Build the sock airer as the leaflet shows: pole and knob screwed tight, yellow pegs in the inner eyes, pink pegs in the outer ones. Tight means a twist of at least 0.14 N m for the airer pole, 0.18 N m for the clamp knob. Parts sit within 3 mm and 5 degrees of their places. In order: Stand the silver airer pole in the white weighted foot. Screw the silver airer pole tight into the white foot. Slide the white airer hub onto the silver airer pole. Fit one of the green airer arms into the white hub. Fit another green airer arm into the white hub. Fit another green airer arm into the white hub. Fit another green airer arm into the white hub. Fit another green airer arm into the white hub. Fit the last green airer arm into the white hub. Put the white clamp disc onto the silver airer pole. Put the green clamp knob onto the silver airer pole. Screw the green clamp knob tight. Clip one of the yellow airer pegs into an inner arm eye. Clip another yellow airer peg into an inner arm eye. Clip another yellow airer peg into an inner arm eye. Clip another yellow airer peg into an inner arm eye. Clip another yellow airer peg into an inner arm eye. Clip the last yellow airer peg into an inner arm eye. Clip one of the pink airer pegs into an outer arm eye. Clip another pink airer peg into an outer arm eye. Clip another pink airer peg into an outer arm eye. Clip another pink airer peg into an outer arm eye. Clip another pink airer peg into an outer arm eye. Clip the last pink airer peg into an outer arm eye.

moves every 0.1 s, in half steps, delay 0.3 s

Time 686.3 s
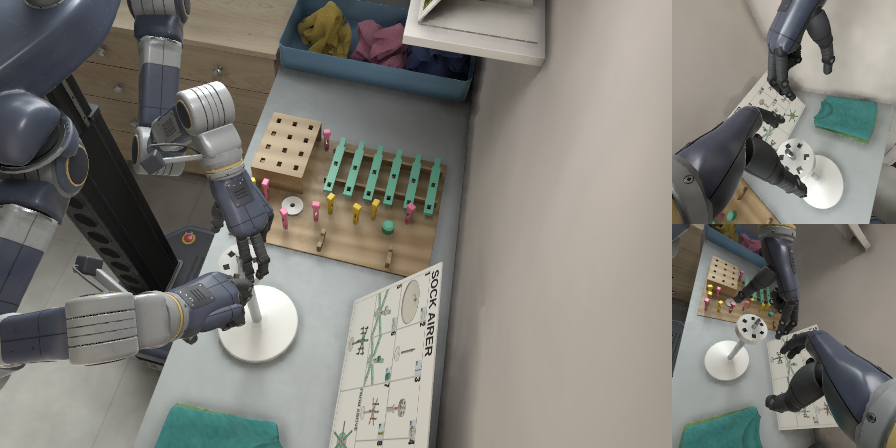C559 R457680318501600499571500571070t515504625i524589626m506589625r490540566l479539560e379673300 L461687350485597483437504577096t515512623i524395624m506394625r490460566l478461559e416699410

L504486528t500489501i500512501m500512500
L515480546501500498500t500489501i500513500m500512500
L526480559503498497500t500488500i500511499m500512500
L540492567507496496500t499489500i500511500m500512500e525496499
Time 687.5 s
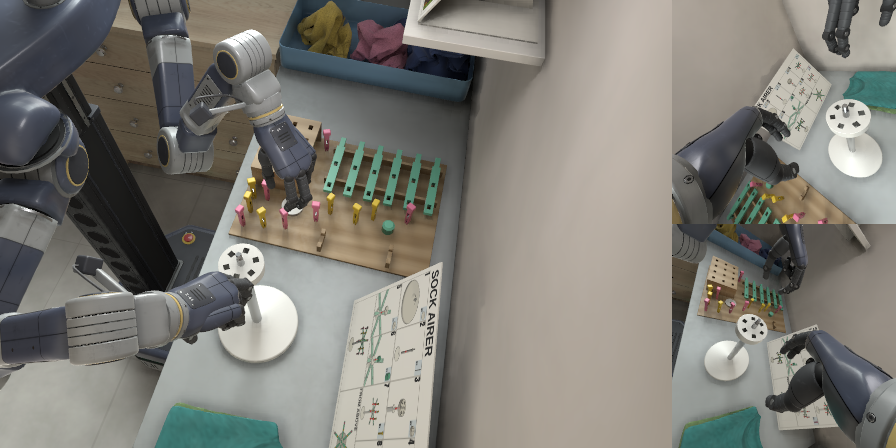C559 R457680318501600499571500571070t515504625i524589626m506589625r490540566l479539560e379673300 L481684378494600493432501574040t515482625i524427625m506426625r490460566l478461559e430699412

L539538578503484497500t500497500i500501500m500501500r500500499l501500500
L535544577502484499500t501492498i500504499m500504499r500500498l500500499
L531548578500482500500t500502501i500498501m500498501r500500501l500500501
L529548579500482500500r500500501e501534531
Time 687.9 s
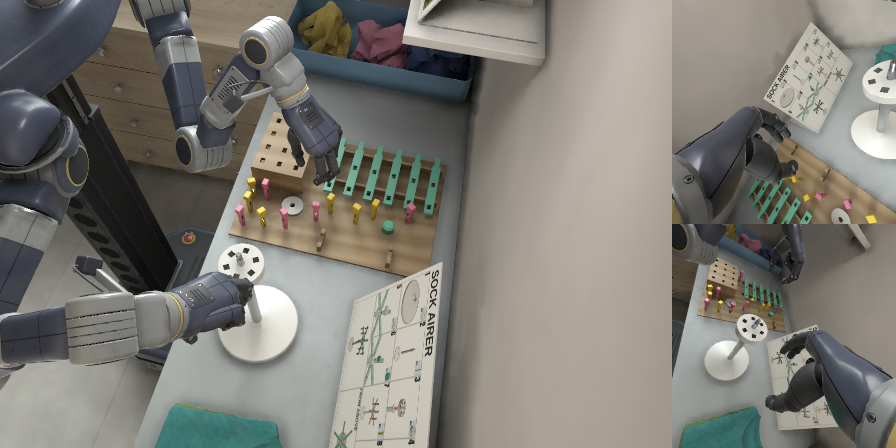C559 R457680318501600499571500571070t515504625i524589626m506589625r490540566l479539560e379673300 L493689395499600499427500568034t515478624i524429625m506429625r490460566l479461559e437703416

L529546579502482499500
L529546577502482499500
L529550577500482500500
L527552578500482500500
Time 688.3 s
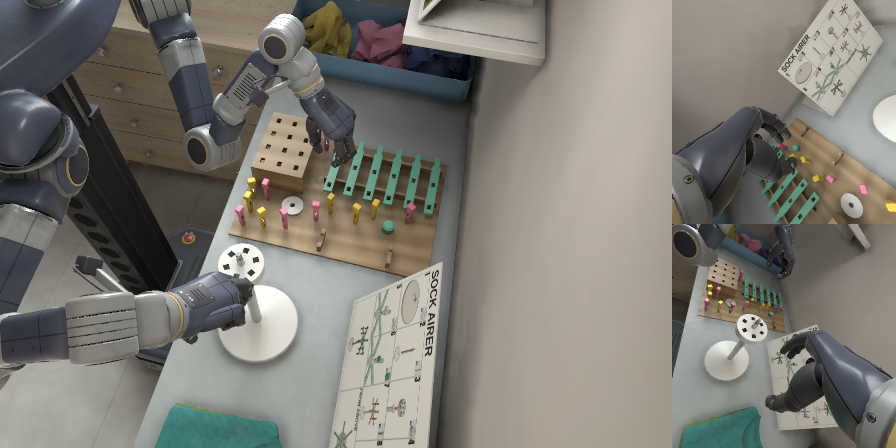C559 R457680318501600499571500571070t515504625i524589626m506589625r490540566l479539560e379673300 L500699412500600499419500558032t515476624i524429625m506429625r490460566l479461559e439711424

L527552578499482498500
L528552575499484498500e494524529
L526554574500484500500
L517558572500484500500
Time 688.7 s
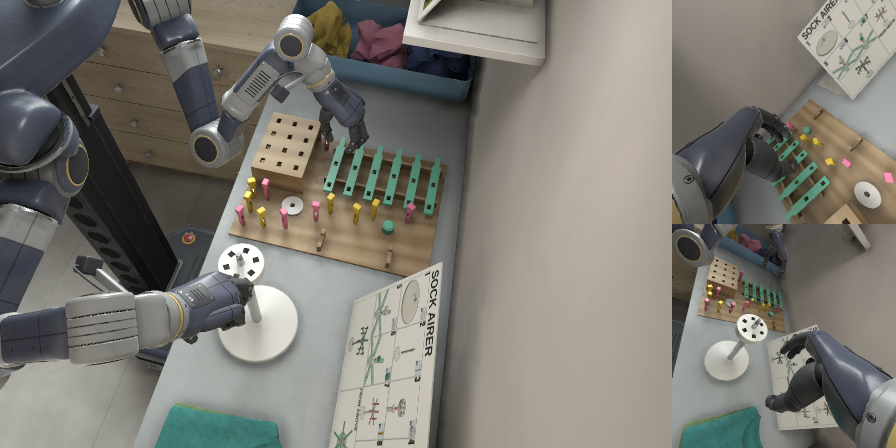C559 R457680318501600499571500571070t515504625i524589626m506589625r490540566l479539560e379673300 L507710428499600500411500546034t515477625i523429626m506428626r490460566l479461560e439718432

L506564571502486499500
L493568569502488499500
L483570563499490498500
L481574556499492498500
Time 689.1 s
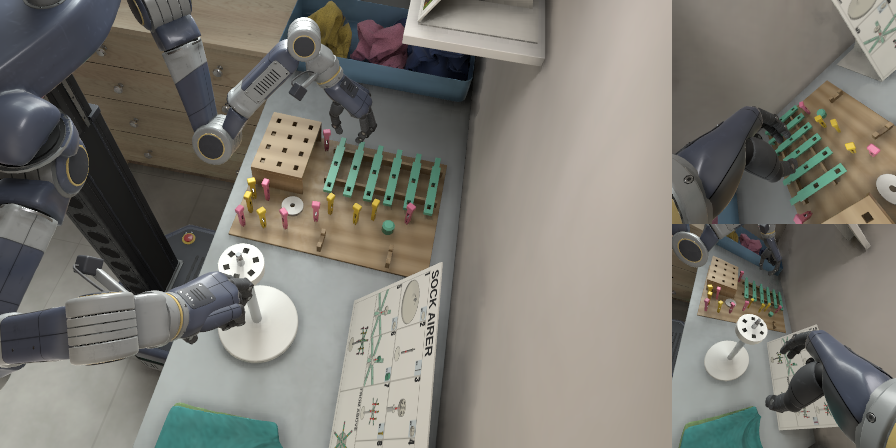C559 R457680318501600499571500571070t515504625i524589626m506589625r490540566l479539560e379673300 L512722444499600499406500535034t515477625i523429626m506428626r490460566l479461560e437723439

L481578549500492500500
L487578533
L494572514
L497558505
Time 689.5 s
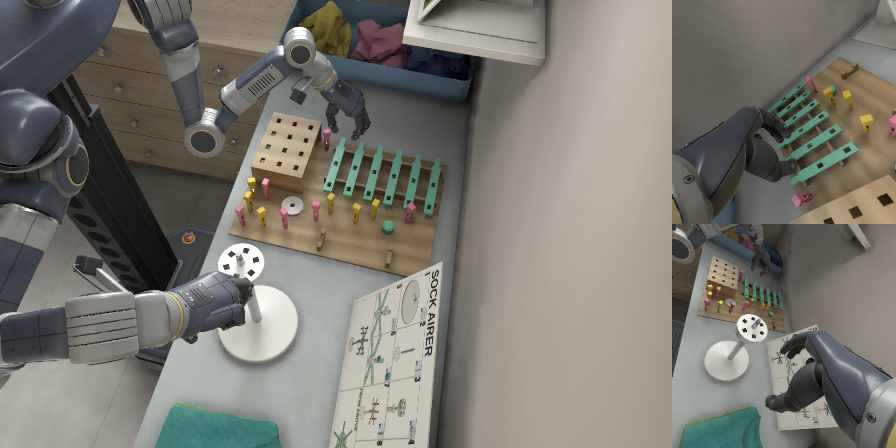C559 R457680318501600499571500571070t515504625i524589626m506589625r490540566l479539560e379673300 L510737458500600500404500528034t515477625i523429626m506428626r490460566l479461560e427732451

L497540505
L497522503
hold
hold
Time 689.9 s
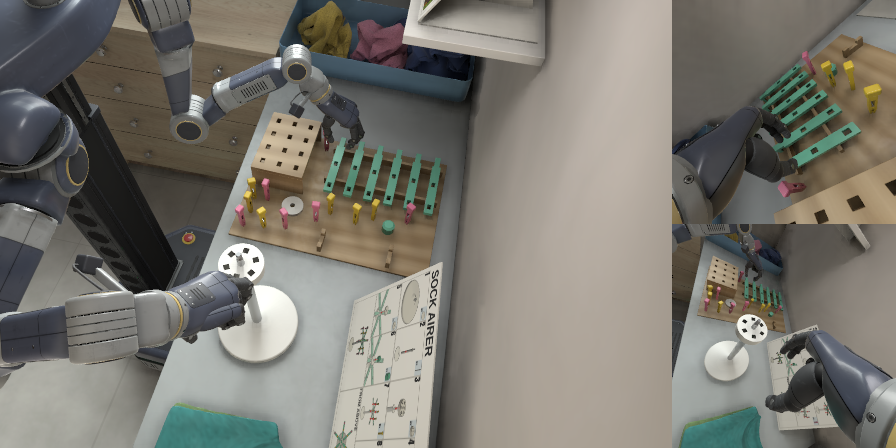C559 R457680318501600499571500571070t515504625i524589626m506589625r490540566l479539560e379672300 L508752462500600500403500526034t515477625i523429626m506428626r490460566l479461560e416735465

hold
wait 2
L500506500
L499506498
hold
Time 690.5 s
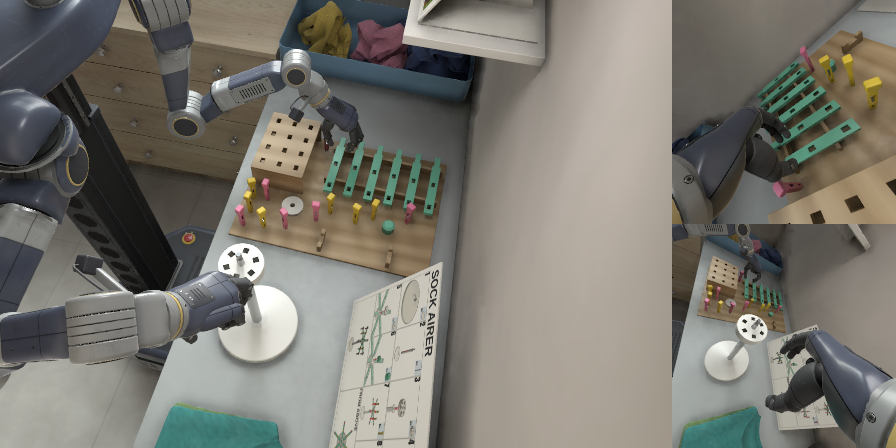C559 R457680318501600499571500571070t515504625i524589626m506589625r490540566l479539560e379672300 L508754463500600500403500526034t515477625i523429626m506428626r490460566l479461560e414736468

hold
hold
R497508497501504498500 L497508503
R497516488503510495500 L497512503500498500500
R495522483504516491500 L494518502
